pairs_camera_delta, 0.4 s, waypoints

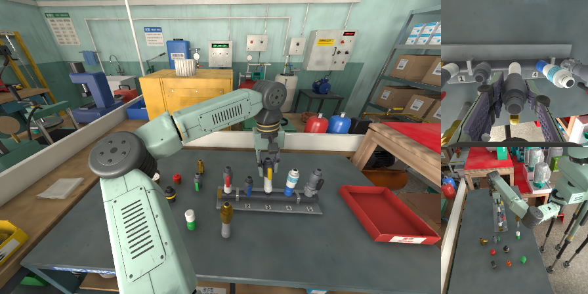R 160 71 541, 16 84 53, 99 -10 -13, 33. Base. Camera 515, 0 -84 -54

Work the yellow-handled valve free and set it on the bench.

position x=-3 y=-1 z=-1 rotation rx=+0.0 ry=+0.5 rz=-0.8 grip=-11 | base forward=+0 left=+0 turn_left=+0.0
